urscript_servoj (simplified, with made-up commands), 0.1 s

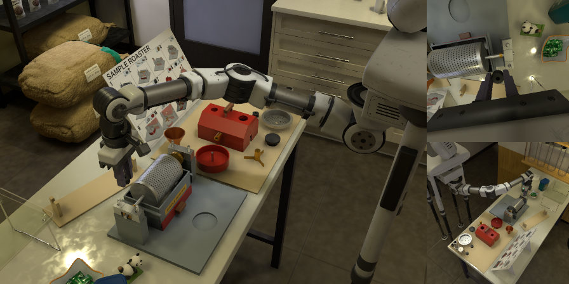R joints -13 104 -87 59 -79 100 -117, 703 444 197, 0 0 -100, -19 98 0, 24. Torso joints 686. Base. Camera 73 991 947, 43 -66 -62, -84 -55 0
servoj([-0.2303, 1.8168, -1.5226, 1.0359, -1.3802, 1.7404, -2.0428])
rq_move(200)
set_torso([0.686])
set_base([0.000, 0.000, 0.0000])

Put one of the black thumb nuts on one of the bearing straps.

servoj([-0.3218, 1.7953, -1.5463, 0.9216, -1.4095, 1.7227, -2.1336])
rq_move(255)
set_base([0.000, 0.000, -0.0001])
